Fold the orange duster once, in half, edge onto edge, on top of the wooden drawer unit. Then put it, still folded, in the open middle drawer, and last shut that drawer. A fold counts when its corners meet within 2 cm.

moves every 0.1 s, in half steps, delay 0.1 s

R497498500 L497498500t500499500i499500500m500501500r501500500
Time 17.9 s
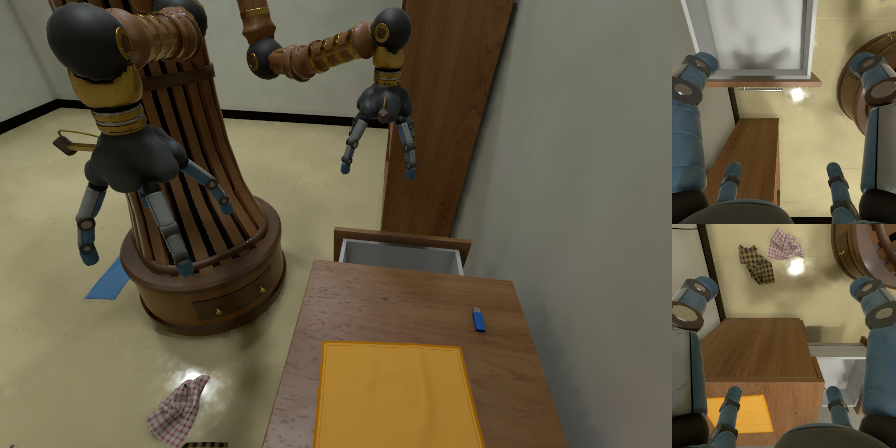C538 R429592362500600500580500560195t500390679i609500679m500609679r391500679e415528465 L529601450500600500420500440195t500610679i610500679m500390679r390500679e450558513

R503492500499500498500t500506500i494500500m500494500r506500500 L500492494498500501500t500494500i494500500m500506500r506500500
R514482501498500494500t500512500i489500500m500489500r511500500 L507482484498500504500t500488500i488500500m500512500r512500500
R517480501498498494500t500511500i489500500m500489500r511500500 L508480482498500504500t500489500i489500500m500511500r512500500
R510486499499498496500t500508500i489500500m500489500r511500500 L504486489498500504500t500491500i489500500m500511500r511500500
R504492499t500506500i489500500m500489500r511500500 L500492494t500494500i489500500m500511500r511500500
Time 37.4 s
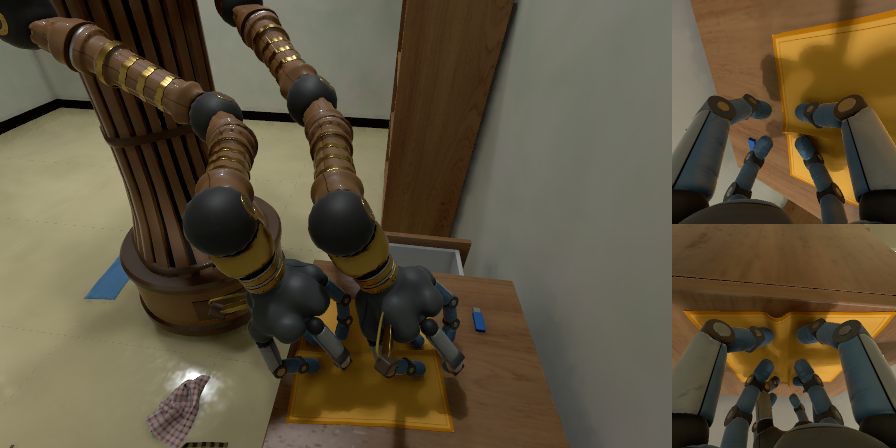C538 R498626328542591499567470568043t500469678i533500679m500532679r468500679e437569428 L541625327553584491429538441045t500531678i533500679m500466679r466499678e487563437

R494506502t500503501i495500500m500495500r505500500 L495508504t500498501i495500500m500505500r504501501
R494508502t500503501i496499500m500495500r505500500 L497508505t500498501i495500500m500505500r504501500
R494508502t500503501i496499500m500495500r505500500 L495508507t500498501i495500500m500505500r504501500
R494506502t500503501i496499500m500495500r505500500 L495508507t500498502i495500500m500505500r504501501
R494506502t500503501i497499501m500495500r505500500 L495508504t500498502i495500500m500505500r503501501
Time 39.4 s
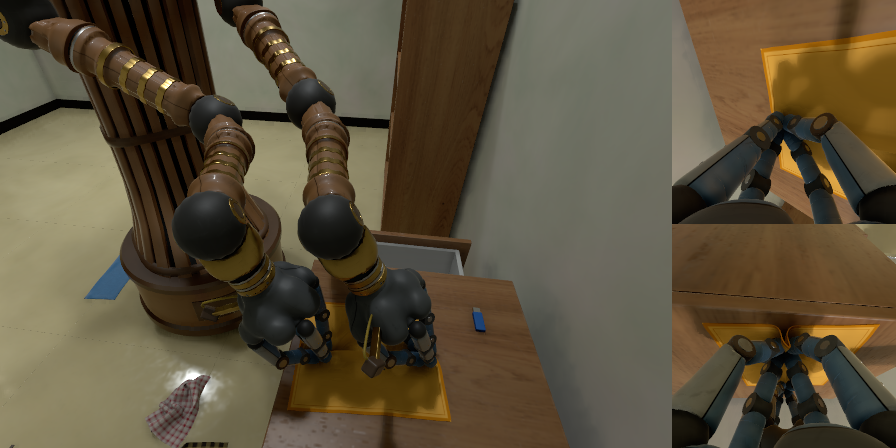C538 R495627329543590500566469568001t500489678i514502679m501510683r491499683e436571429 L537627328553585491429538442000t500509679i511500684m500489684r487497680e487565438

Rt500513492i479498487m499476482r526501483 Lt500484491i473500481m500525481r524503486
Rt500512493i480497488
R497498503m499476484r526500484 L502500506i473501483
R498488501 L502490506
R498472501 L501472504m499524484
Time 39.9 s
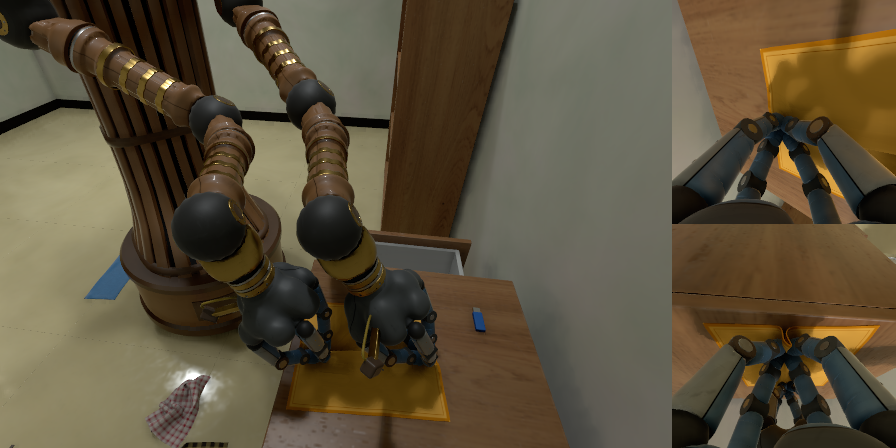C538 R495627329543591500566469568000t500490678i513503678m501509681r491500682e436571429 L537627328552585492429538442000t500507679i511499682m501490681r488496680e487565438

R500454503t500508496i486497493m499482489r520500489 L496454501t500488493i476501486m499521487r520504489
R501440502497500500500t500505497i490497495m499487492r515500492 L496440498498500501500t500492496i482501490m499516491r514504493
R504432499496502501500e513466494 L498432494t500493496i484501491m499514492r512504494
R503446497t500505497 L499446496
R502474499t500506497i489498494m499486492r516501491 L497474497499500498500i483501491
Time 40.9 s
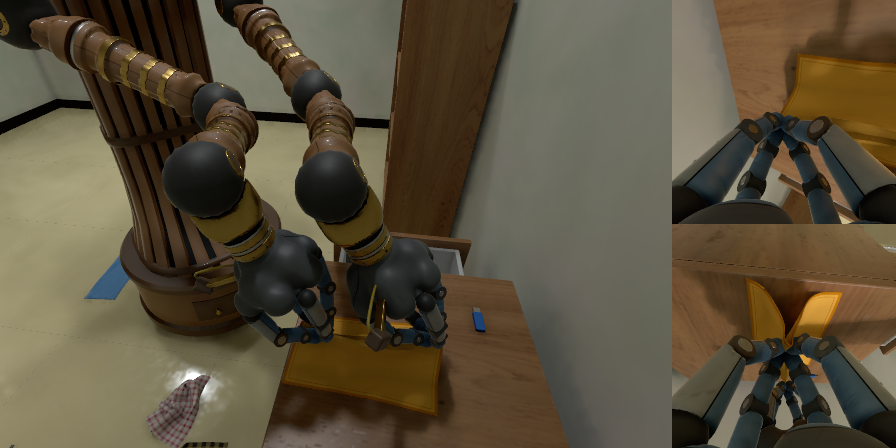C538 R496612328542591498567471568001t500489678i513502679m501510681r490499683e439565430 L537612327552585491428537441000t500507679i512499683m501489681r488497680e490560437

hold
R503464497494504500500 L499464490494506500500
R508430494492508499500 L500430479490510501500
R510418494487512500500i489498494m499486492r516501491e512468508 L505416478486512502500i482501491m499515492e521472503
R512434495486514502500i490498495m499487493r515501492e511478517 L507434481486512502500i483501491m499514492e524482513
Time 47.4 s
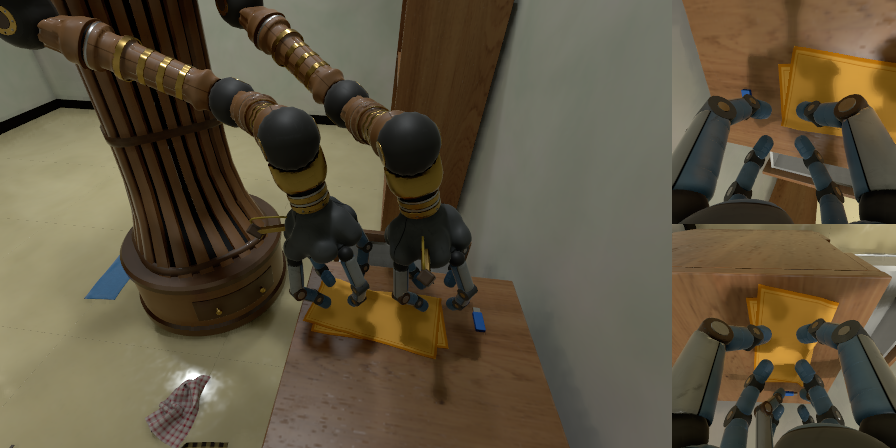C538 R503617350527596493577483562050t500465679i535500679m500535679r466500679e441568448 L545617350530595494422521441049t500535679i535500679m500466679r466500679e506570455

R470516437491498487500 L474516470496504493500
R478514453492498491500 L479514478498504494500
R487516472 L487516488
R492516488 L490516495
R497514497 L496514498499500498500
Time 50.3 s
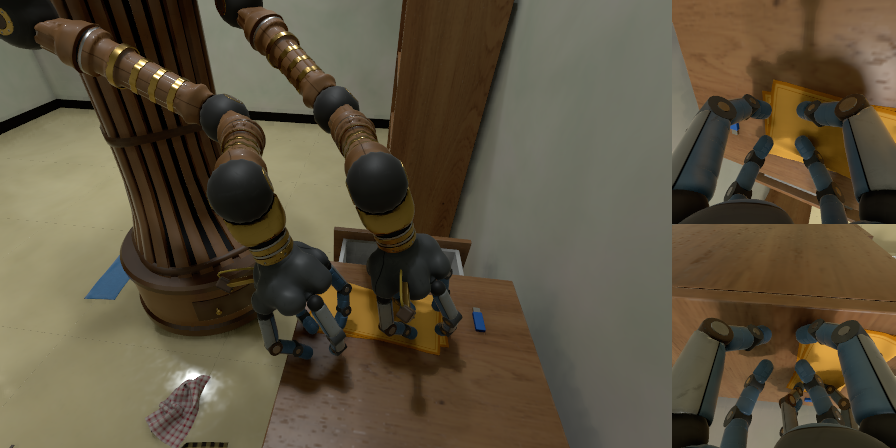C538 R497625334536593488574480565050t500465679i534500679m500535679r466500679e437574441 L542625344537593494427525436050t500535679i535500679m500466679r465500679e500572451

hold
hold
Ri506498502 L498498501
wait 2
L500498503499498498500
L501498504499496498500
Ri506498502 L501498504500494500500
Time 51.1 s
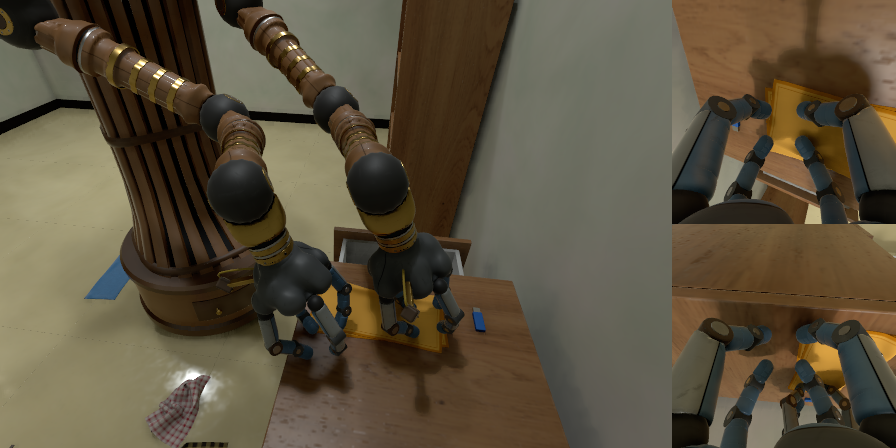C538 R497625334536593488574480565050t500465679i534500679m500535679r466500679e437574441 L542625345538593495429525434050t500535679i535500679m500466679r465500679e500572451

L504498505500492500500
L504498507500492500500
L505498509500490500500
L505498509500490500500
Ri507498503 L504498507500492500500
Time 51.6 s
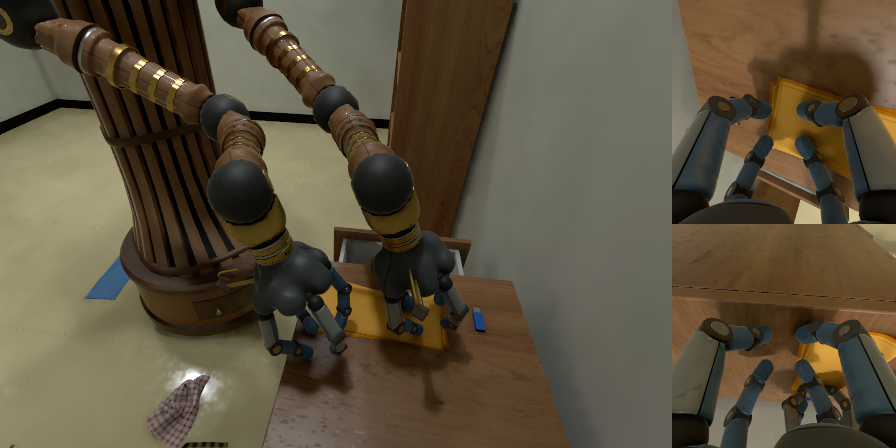C538 R497625334536593488574480565050t500465679i534500678m500535679r466500679e437574441 L544625347537593499435525428050t500535679i535500679m500466679r465500679e500571450

L501498504500494500500
L500498503500496500500
hold
hold
R497496500 L498492501
R497490500 L498486501
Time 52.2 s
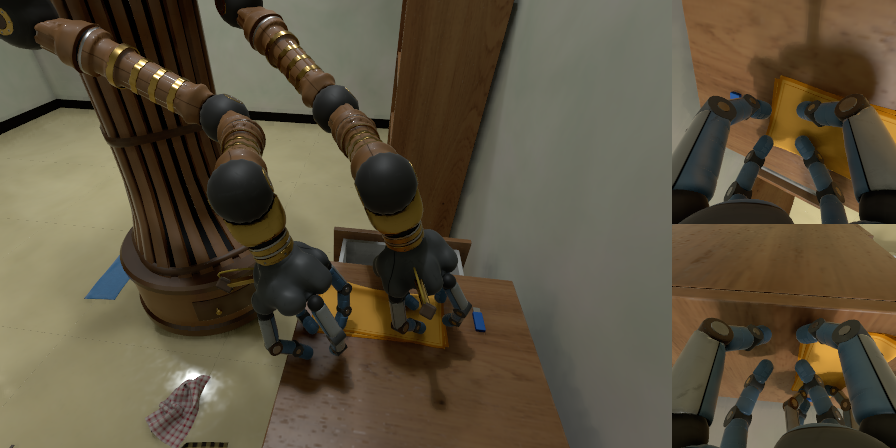C538 R497625334536593488574480565050t500465679i534500679m500535679r466500679e437574441 L544625348537593500437525426050t500535679i535500679m500466679r465500679e500571450

R498480501e507484496 L498476501
R500472506e509482498 L497472503
R505472515500500500500i497501499 L500472506
R506480526503500503500i495502498 L505480509501502502500
R518484545506502508500i495502498 L509484513501508504500e516488507
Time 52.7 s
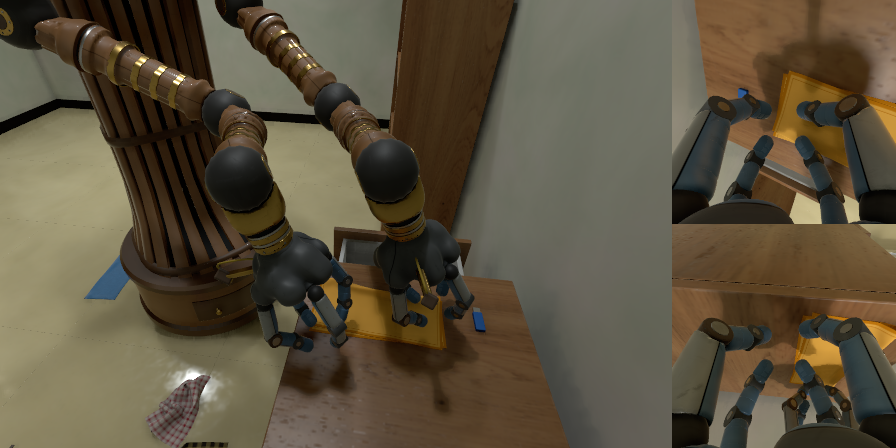C538 R497620336536593488574480565050t500465679i539499681m500535679r466500679e439571443 L545620348537593499437525426050t500535679i535500679m500466679r465500679e502570451

R525486563508502512500 L511484519502512509500
R528488573509502513500i498500499 L514486522503514510500
R527488569509502513500e510480521 L513488521502514509500
R524490561509500511500e509478516 L509490516501512507500
R519492550506500508500e506484510 L509492516501510507500
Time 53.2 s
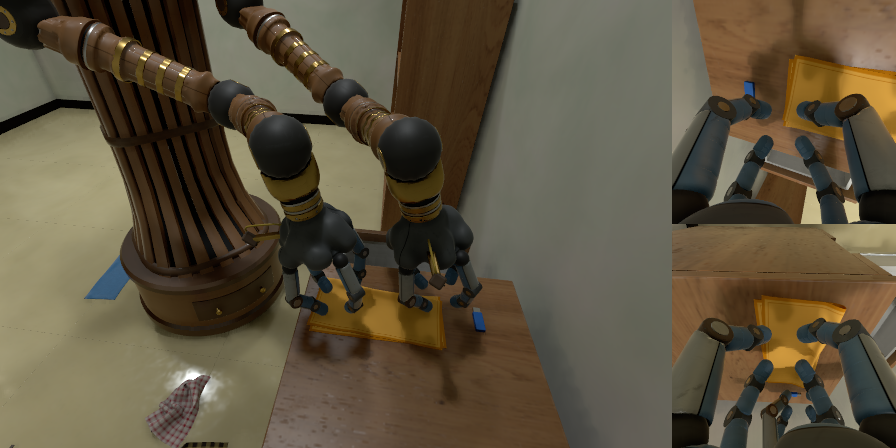C538 R505617353526597494577483562050t500465679i535500679m500535679r466500679e441567451 L548617353530595497427521435050t500535679i535500679m500466679r465500679e507569456

R513496536505500506500 L505494512502508506500
R509496526504500505500 L502496509
R503496513 L501496504501502502500
L500496503
R498498501500500500500
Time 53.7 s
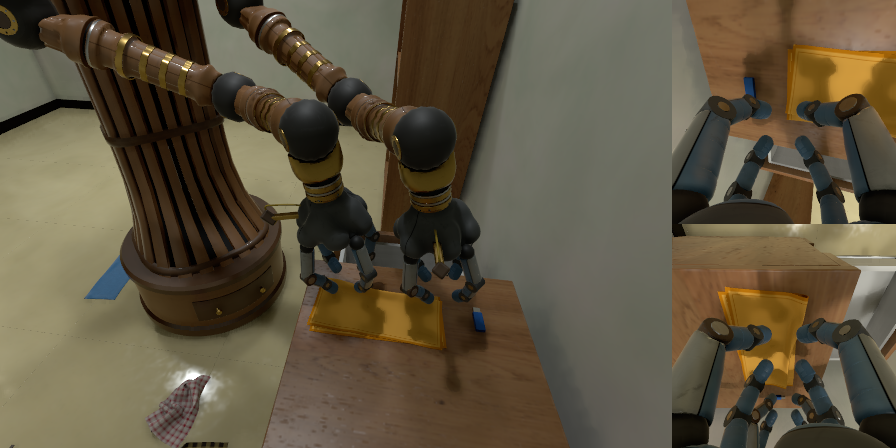C538 R507617361521598497578485561050t500465679i535500679m500535679r466500679e442566453 L550616355526596497423519439050t500535679i535500679m500466679r465500679e509569457

hold
L498500501
R498506501 L497506500
R498514504 L497516500
R498524507 L497526497498500501500
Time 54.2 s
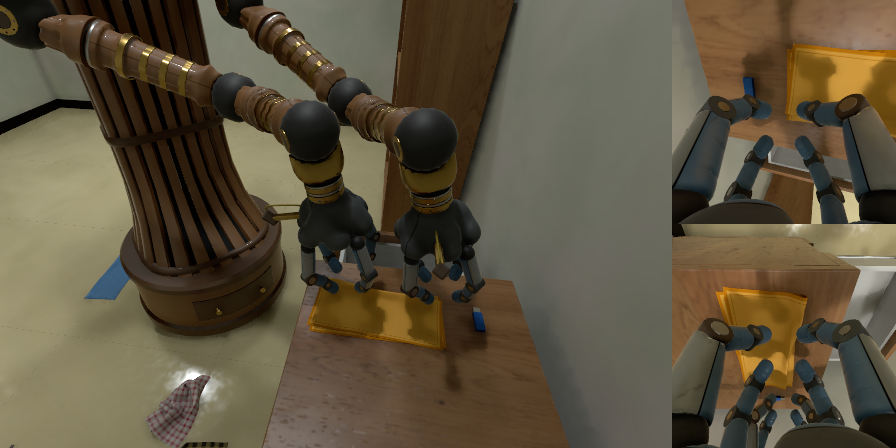C538 R508618361521598497578485561050t500465679i535500679m500535679r466500679e442566453 L550617355526596497423519439050t500535679i535500679m500466679r465500679e509569457

R500530506501502502500 L497532497
R498528504 L497530500
R497522503500500500500 L497522500
R496514501 L497514500499502498500
R497512500 L497510500
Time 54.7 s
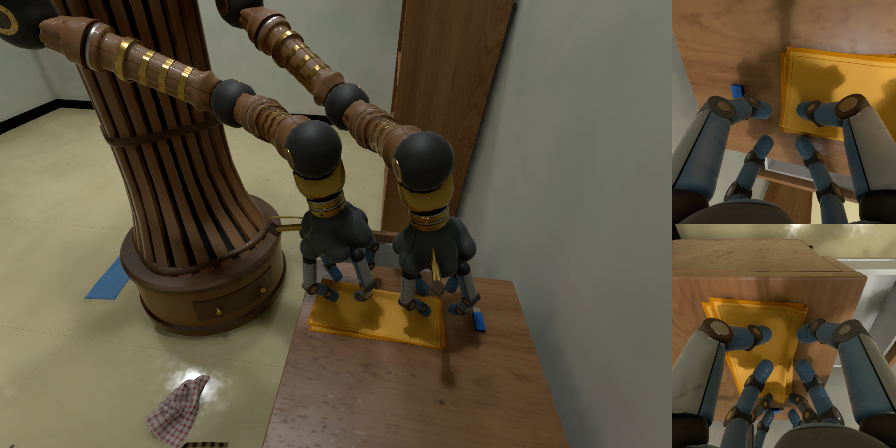C538 R508625362520598498578485561050t500465679i535500679m500535679r466500679e440570453 L550625355526597496423518439050t500535679i535500679m500466679r465500679e507572457

R498510501e502498493 L498508501
R498506501 L498506501
R498502501
Lt500500501
Rt500499501
Lr500501501
Rt500501501i498500500m500497500r502500500 L498504501t500498500i497500500m500503500r503500500
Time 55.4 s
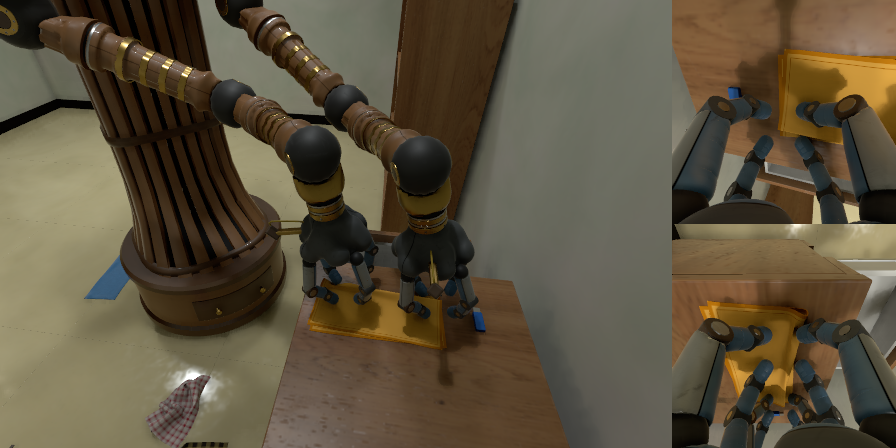C538 R508626362520598497578486560049t500466678i535500679m500535679r466500679e440570453 L549626354526597496423518439048t500534679i535500679m500466679r465500679e507573458

R497504500t500504501i496500500m500495500r505500500 L497504503t500495500i494500500m500506500r505500500
R494504500i496500500m500495500 L494506502r505500500
R493504498t500504500i496500500m500494499r505500500 L494504502t500496500i494500499m500506499r505500500
R493504498t500504500i496500500m500494500r505500500 L494504502t500496501i494500500m500506500r504501501
R493504498t500504501i496500500m500495500r505500500 L494504502t500496501i495500500m500505500r504501501
R493502498t500503501i496500500m500495500r505500500 L493504504t500496500i495500500m500505500r504501500
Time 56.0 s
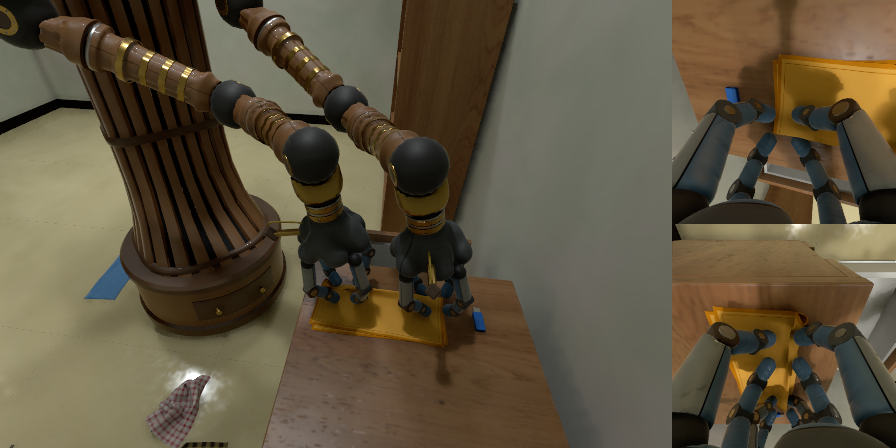C538 R507627361520598497578486561034t500474678i529500678m500528679r472500679e440570453 L549627355526597496423518439033t500526678i527500679m500473679r473499679e506574458

R493504498t500503501i496500501m500495500r505500500 L493506504t500496500i494500500m500506500r505501500
R493504498t500504501i496500501m500495500r505500500 L493506501t500496500i494500500m500506500r505501500
R492504499t500503501i496499501m500495500r505500500 L493504501t500497501i494500500m500506500
R493506498t500504501i495499500m500494500r505500500 L494504502t500497501i494500500m500506500r504501501
R494506500t500504501i495499500m500494500r506500500 L494506502t500497501i494500500m500506500r504501501
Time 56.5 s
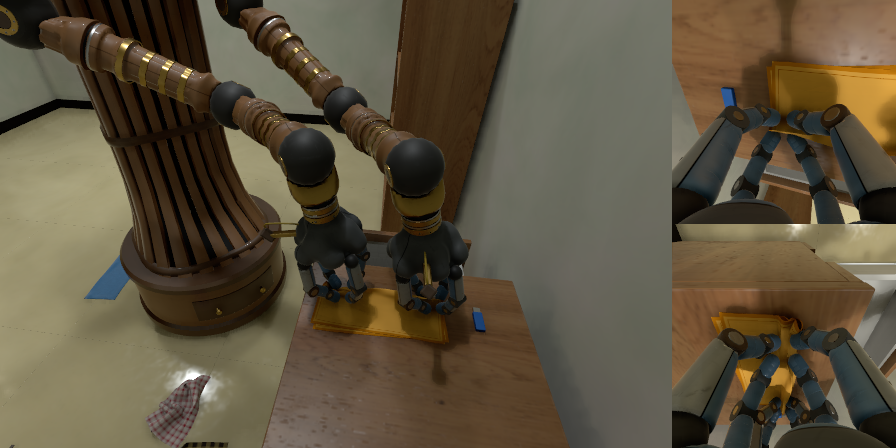C538 R505627361520598497578485561018t500482678i521501679m500520679r479500679e440571453 L547627355526597496423518439016t500517678i518500679m500482679r481499678e506575458

R493506498t500504500i495499500m500494499r506500499 L494506502t500497501i494500500m500506500r504501501
R493506498t500504500i495499500m500494499r506500499 L494506502t500497501i493500499m500507499r504501500
R493506498t500504500i495499500m500494499r506500499 L494506502t500496501i492500499m500508499r505501500
R492506499t500503501i495498500m500494499r505500500 L493506504t500496501i492499499m501509499r505501500
R492506499t500504501i495498500m500494500r505500500 Lt500501500i490499500m501510500r500502500
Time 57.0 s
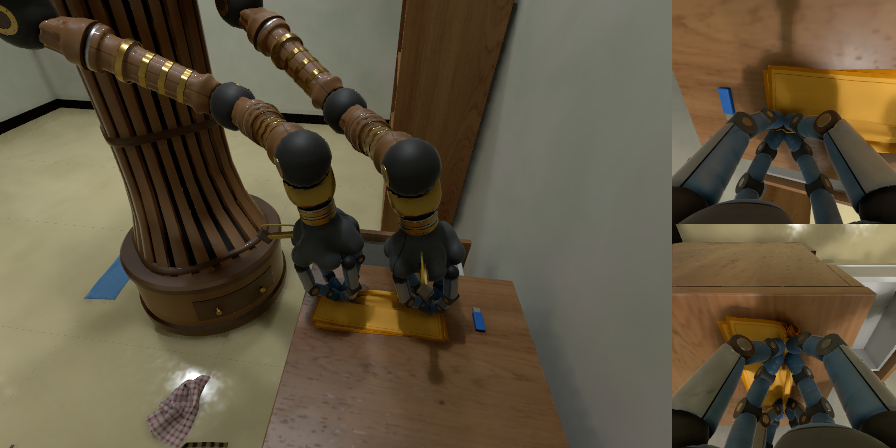C538 R504627360521598497578485561004t500490678i515503679m500514680r486500679e440572453 L546627355526596496423518439005t500512679i513501681m499487681r486498680e506576459

Rt500505500i500497499m500493499r506500499 L495508504t500501499i488499498m501507498r500503499
Rt500506500m500490500r508499499 L497508503t500494497i488499493m501513493r508503496
Rt500504500m500496497r510499500 L496506501t500488495i481498486m502520487r516502492
R497506500t500501499m500496496r511499499 Lt500484492i475498482m502527483r522502488
Rt500506497i494497498m500488495r512499495 L498504501t500485491i474497482m502527482r523503486
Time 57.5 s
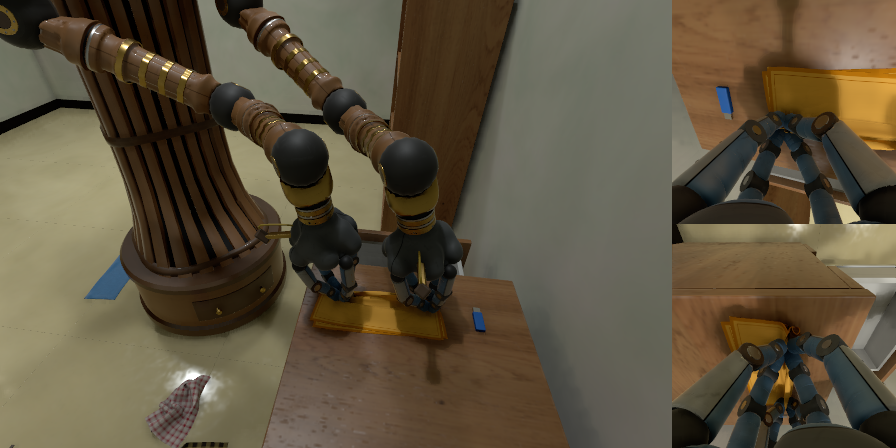C538 R503627360521598497578485561000t500492681i516503679m500512682r488502684e440572453 L545627355526596496423518439002t500510679i512502682m499489683r487497680e506576459

Rt500512493i487497493m500480492r517498487 Lm501527483
Rt500517490i481498489m499473487r524498482 Lr523503487
Rt500519489i479498487m499473485r526498480
Rr526498482
R496506501t500517490
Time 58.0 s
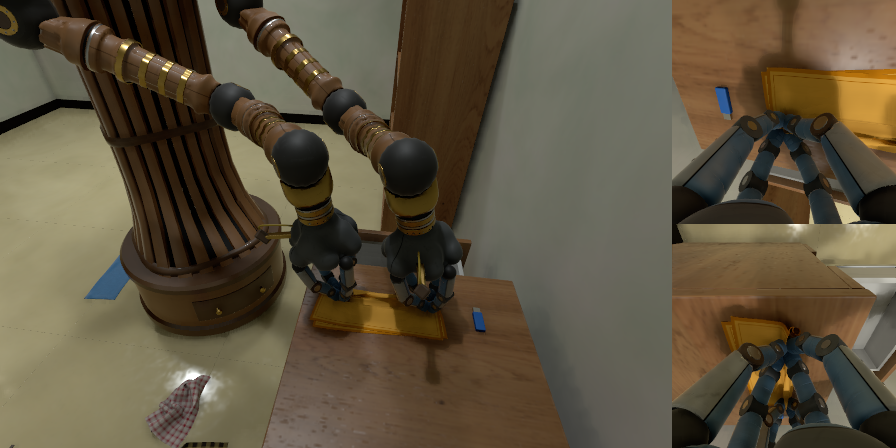C538 R503627360521598497578485561000t500494680i515502679m502507682r489502682e440572453 L545627355526597496423518439001t500510679i512502682m499489682r487497679e506576459

hold
R497496503 L498494504
R498484504 L500482506
R501466507 L498464507500498500500
R501450510500498500500i480498488 L497446508t500489494i480498488m501521488r517503491
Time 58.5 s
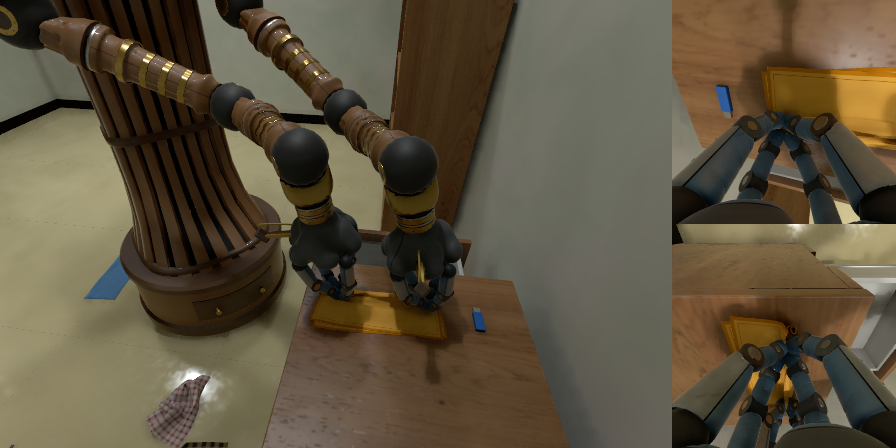C538 R503626360521598498578485560000t500494680i515502679m502507682r489503682e440571453 L545626356526597496423518439001t500510679i512502682m499489682r487497680e506576459

R502438512e511470501 L496434511t500492496i485498491m501515491r512503494
R503432513500498500500e514464501 L496430514503498500500i484498491m501517491r513503493
R503452510 L496452511t500490494i481497489m501519489r515503491
R501482504 Lt500488494i479497488m501521488r517503490
Lt500490494i481497489m501519489r516503491
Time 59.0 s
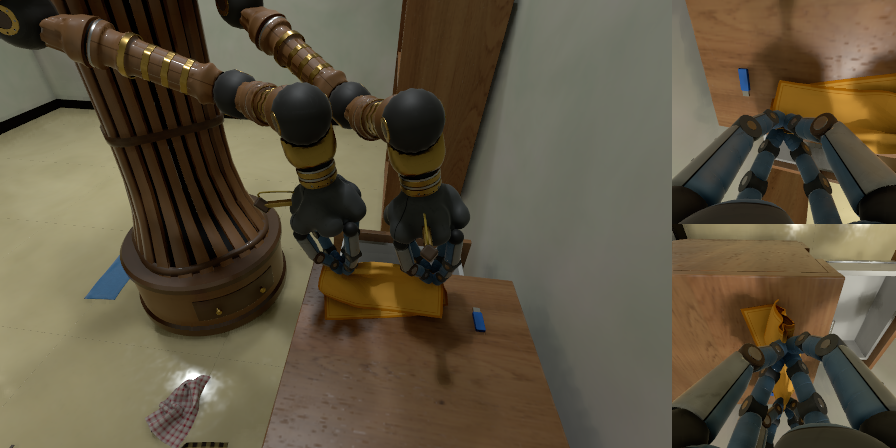C538 R505611363521598498577485562000t500494680i515502679m502508682r489503682e442565455 L545611359526597497424518438002t500511679i512502682m499489682r487497680e509572459

Lt500492496i484498491m501516491r512503494
hold
hold
hold
hold
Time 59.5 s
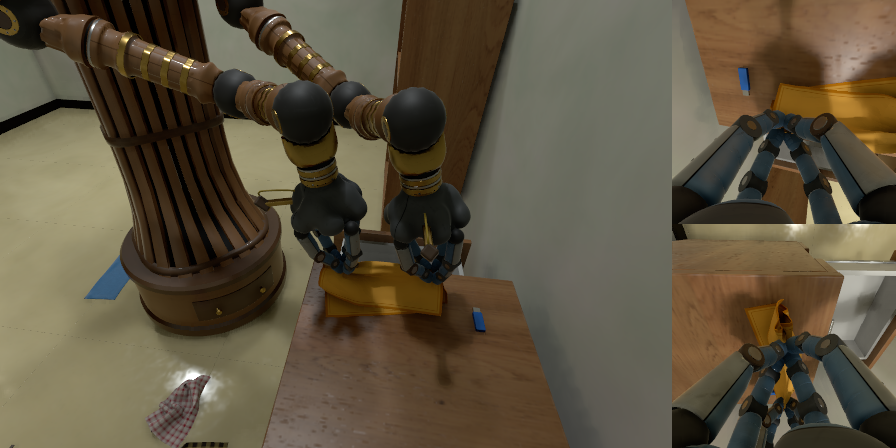C538 R505611363520598498577485562000t500494680i515501679m502508682r489503682e442565455 L545611358526597497424519438002t500511680i512502682m499489682r486497680e509571459

hold
hold
hold
hold
hold
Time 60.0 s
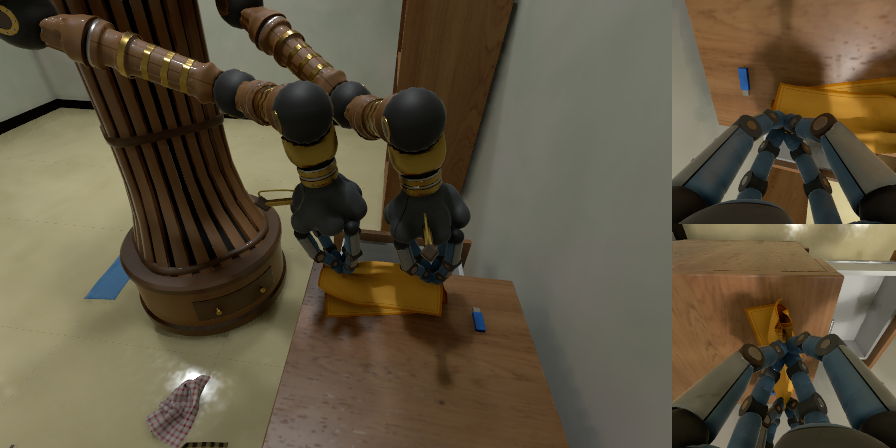C538 R505611363520598498577485562000t500494680i515501679m502508682r489503682e442565455 L545611358526597498424519438002t500511680i512502682m499489682r486497680e509571459

R498496501497500500500 L499494493497500500500
R503496503496498501500 L501492486494500500500
R506498510493498501500 L504494483492498499500
R508502519487498500500 L505502485487498500500
R509510529484500500500 L505514503484500500500
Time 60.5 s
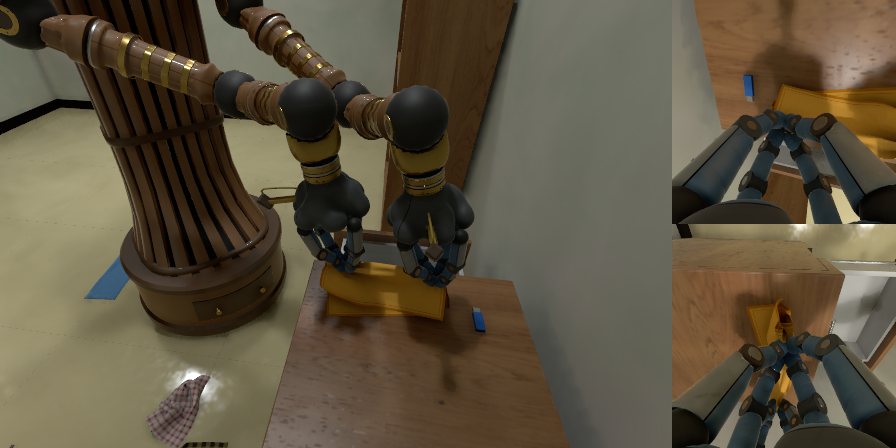C538 R506611364520598494577488563000t500494680i515501679m502508682r489503682e442566457 L546610355525596493424515437002t500511680i512502682m499489682r486497680e509571458

R509518535483500501500 L507522520483500501500t500491495m501517491r514503493
R507524536488498502500 L505526530488498502500t500490494i481498489m501519489r516503491e509542545
R505526533494496500500 L503526531494496500500t500492496i484497492m501516492r512503494
R502526530499496498500 L503526531497496500500
R502528527500496500500e492512515 L503528531500496500500i484498491
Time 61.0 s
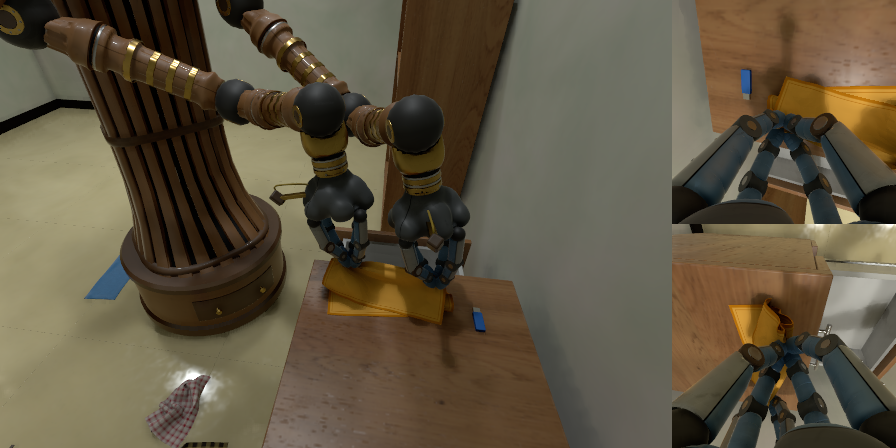C538 R509618374519597484575496566000t500494680i515501679m502508682r489503682e437575468 L548618362525595484425508434002t500511680i512502682m499489682r486497680e510583470

R500524518506496500500 L504526526507496499500
R498522513510494499500 L501524520513496500500m501516491
R497518505512496498500 L499518514513496500500
R497516503512496498500 L499514511510496499500
R497510500508498501500 L499510508507496499500
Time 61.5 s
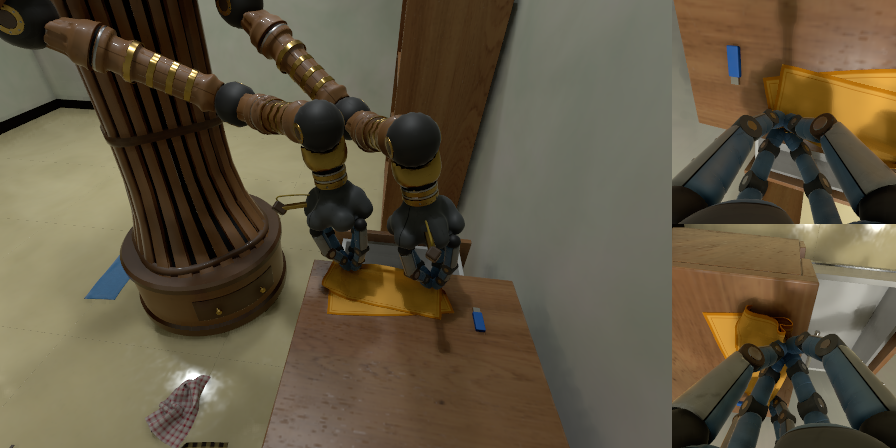C538 R509624377520598492573490568000t500494680i515501679m502508682r489503682e437575468 L549624367526596492428514432002t500511680i512503682m499489682r486497680e510584471

R497506500506498500500 L498508504506498500500
L497502503
R498500501502500499500 L497498503502500499500
L498498501
hold
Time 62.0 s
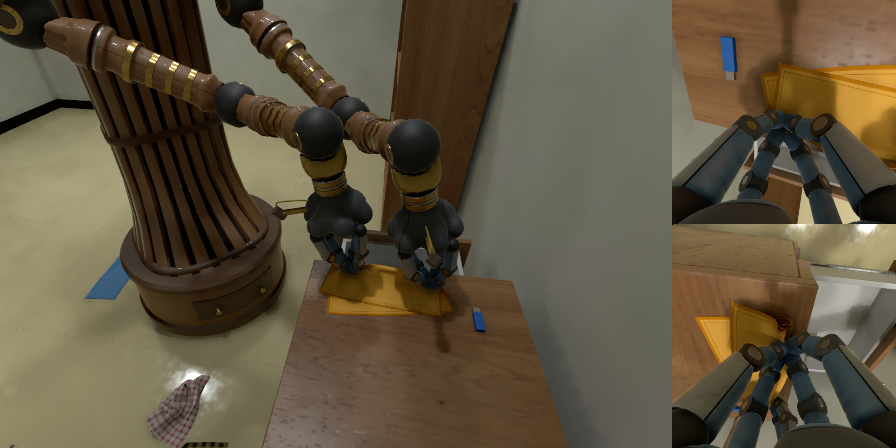C538 R509626377521598495572488568000t500494680i514501679m502508682r489503682e437575466 L549626368526596495429516432002t500511680i512503682m499489682r486497680e509584470

hold
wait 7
R497500497502498499500 L497498500502498499500
R496500493503496500500 L497500500503496500500
R497502487506494500500 L497500500506494500500
R496502483506494500500 L499500498506494500500
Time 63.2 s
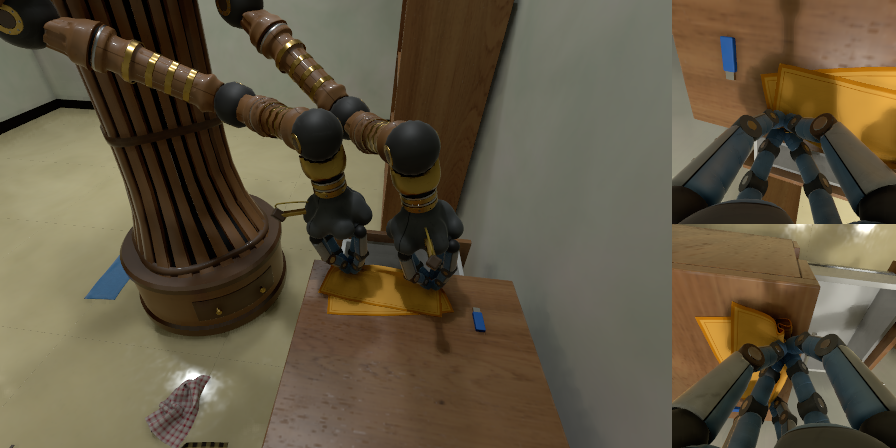C538 R509626376520598497571487569000t500494680i514501679m502508682r489503682e438574464 L549626368526597497430517431002t500511680i512503682m499489682r486497680e509583468

R494500481504492499500 L499498498503496500500
R497498481502490499500 L498498501500496500500
R496498480499492498500
R497498481499492498500 L498498501500496500500
R497500484500494500500
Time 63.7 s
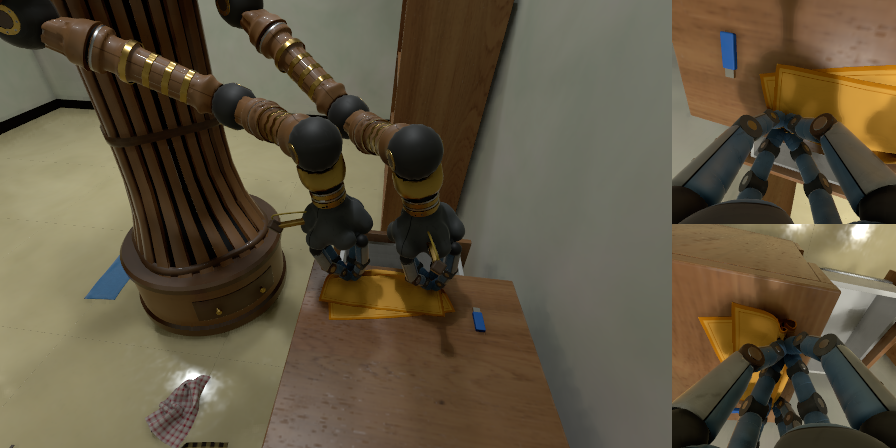C538 R508626372521598501566485574000t500494680i513500678m502508682r489503682e439573458 L549626368526597500433518428002t500511680i512503682m499489682r486497680e508582467

R497498490500496500500
R498498494
hold
hold
L498498501
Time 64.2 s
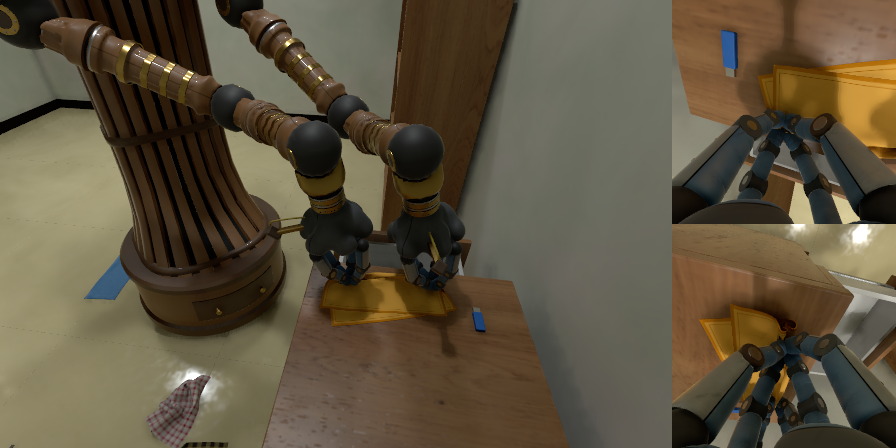C538 R508626369521598502563485576000t500494680i513500678m502508682r489503682e439573456 L549626368525597500433518427002t500511680i512503682m499489682r486497680e508582466

Rt500516491i482500490m498475485r525497484
R498504501497500497500t500505495i492500494m498487491r514497489e501500504
R500506503495500497500t500484501i510500499m498510497r487497499
R500504503493500495500t500471499i522500501m498520496r480497497
R502504499493500495500i522501502m498531498r476498498
R502502496t500478500m499524500r482499500
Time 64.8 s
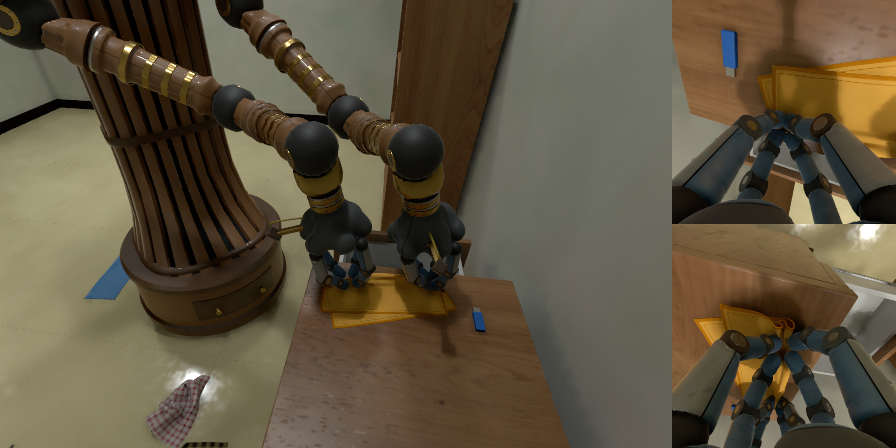C538 R509627369524597498563486577021t500478678i525499677m501518678r477500679e438574458 L549626368525597500433518427002t500511680i512503682m499489682r486497680e508582466

R502502496t500484501i510500502
R503502495t500486502i509500503 Lt500490494i483497490m501517490r515503492
R503502495i509500503r499500500 Lt500489494i480497489m501519489r517503491
R502502493t500494501i504500502m500499500r502500499 Lt500490494i483497490m501517490r515503492
R503504495t500505499i494500498m500491497r510500496 Lt500492496i485497492m501515492r513503494
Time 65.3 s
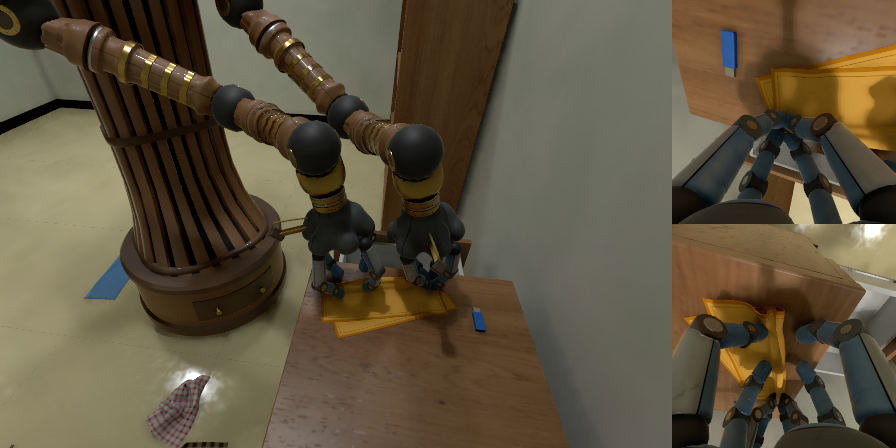C538 R510626368524597497563487577059t500459678i536500678m500537678r464500679e439574457 L549626368525597500433518427002t500511680i512503682m499489682r486497680e508582466

R503504495t500512496i485500494m500484493r517500493
R503502495t500514496i482500493m500483493r517500493 Li484497491r513503493
R505498496
R505494496t500503500i497500500m500497500r503500500 Lt500491495m501516492
R503494497t500495503i508500505m500508505r492500505
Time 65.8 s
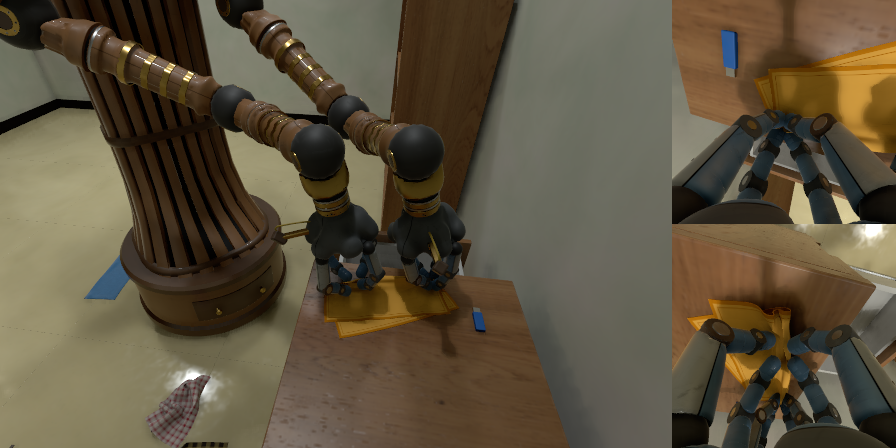C538 R512627366524597497563487577026t500473674i518500671m500519672r482500672e439573455 L549626368525597500433518427002t500511680i512503682m499489682r486497680e508582466

R502496496t500494504i510500506m500510506r490500506
R502498496t500492504i516500506m500515506r483500506
R500498497m500511503
Rt500496501
Rt500497501i506500501
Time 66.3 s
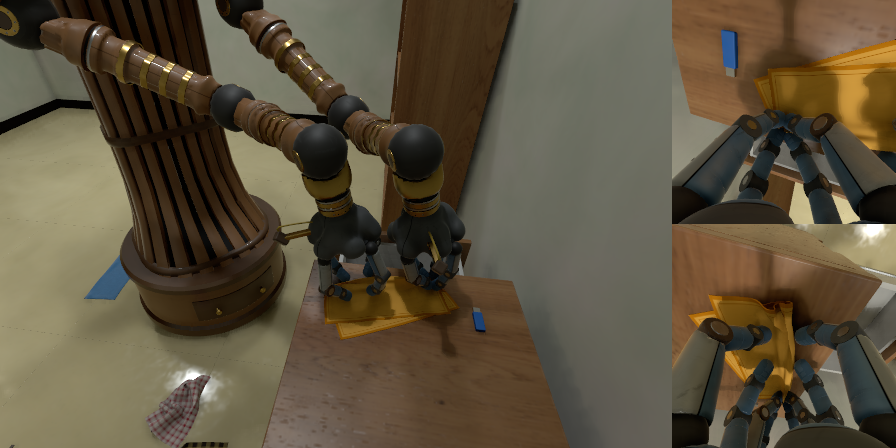C538 R513626365524597497563487577051t500465679i533500678m500536679r464500679e439573454 L549626368525597500433518427002t500511680i512503682m499489682r486497680e508582466

Ri506500501
Rt500498501
R498498501t500495501i508500502m500503500r497500500
R498492501t500489500i514499502m500508500r492500500
R497486500t500482500i521499501m500513500r487500500
R497478497i522500500m500512500r488500500
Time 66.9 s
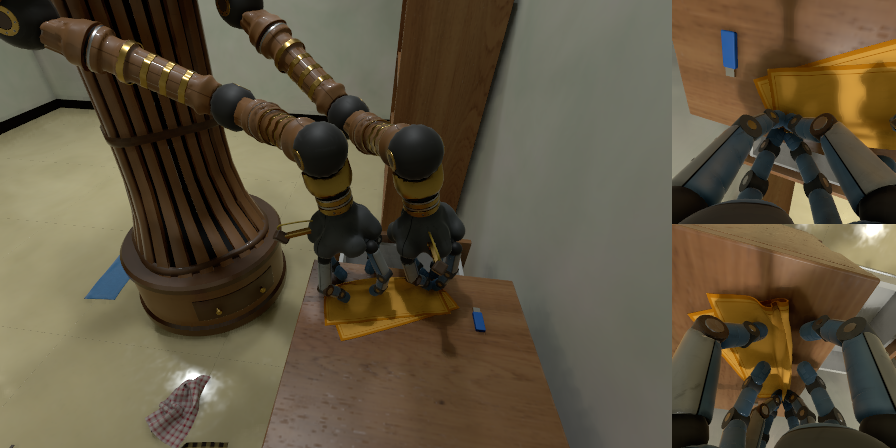C538 R513625365524597497563487577071t500453679i547500679m500543679r457500679e439572454 L549626368525597500433518428002t500511680i512503682m499489682r486497680e508582466

R496472493t500495500i509500500
R493478482498506501500t500501500i499500500
R488488471498514507500i494500500e506482476
R485496458496522511500e509478464
R484498448496528514500t500501500
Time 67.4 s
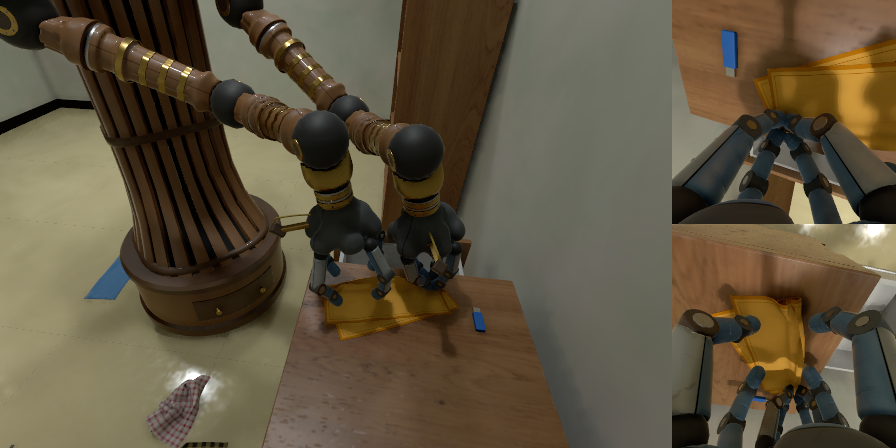C538 R511621359519598494571491570083t500448679i553500679m500551679r449500679e441568450 L549626368525597500433518427002t500511680i512503682m499489682r486497680e508582466

R480498443496530514500
R479500442496530514500i499500500
R481500440495528515500
R481500440495528515500
R481500447496524511500
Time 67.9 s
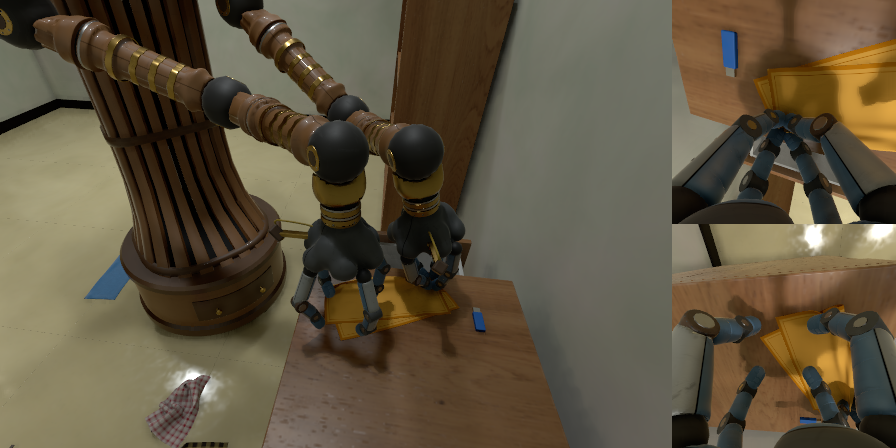C538 R505622343502599487588505548083t500449679i552500679m500551679r449500679e441563435 L549626368525597500433518427002t500511680i512503682m499489682r486497680e508582467

R485500458497520508500
R490498469498514507500
R492498478498510504500
R494498490497506503500
hold
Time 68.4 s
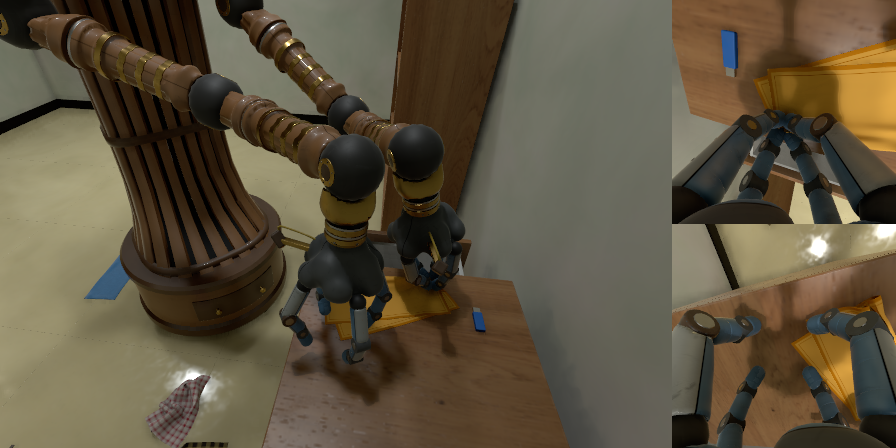C538 R502622334494599485592511536083t500449679i552500679m500551679r449500679e440559425 L549626368525597500433518427002t500511680i512503682m499489682r486497680e508582467

hold
hold
R497502500
R497506503502500499500
R497510503
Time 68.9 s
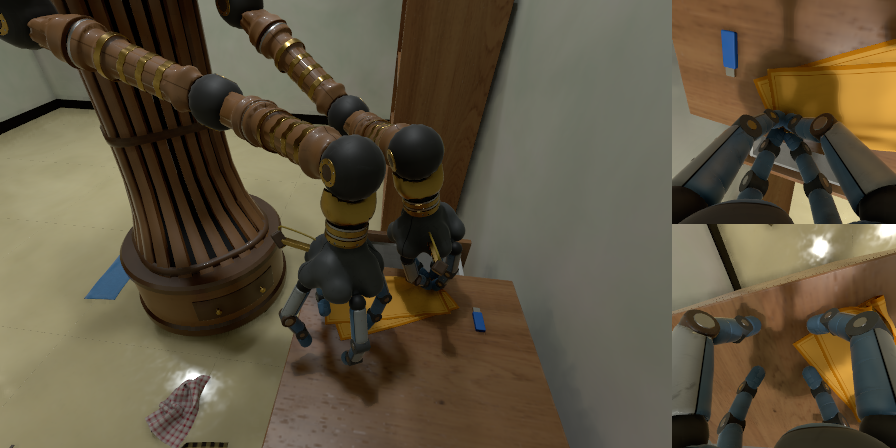C538 R503623335494599485592511536083t500449679i552500679m500551679r449500679e440560426 L549626368525597500433518427002t500511680i513503682m499489682r486497680e508582467

R497512503
R497514503
R498514504
R498510501
R498506501
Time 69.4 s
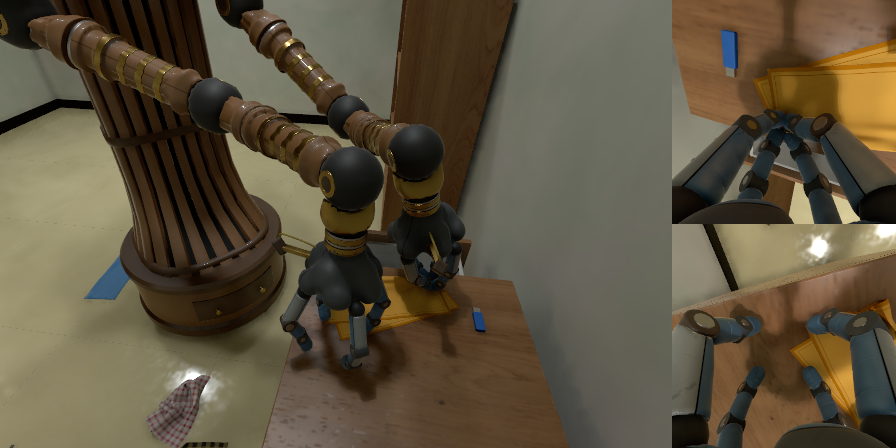C538 R503626335494599486593511536082t500449679i551499679m500551679r449500679e439561426 L549626368525597500433518427002t500511680i513503682m499489682r486497680e508582467

Re499494493
Ri501501500
hold
Ri501502501m501502501
Rt500503500i498502501m500499501r504500500
R500504500498494501500t500509500i493501501m500493501r509500500
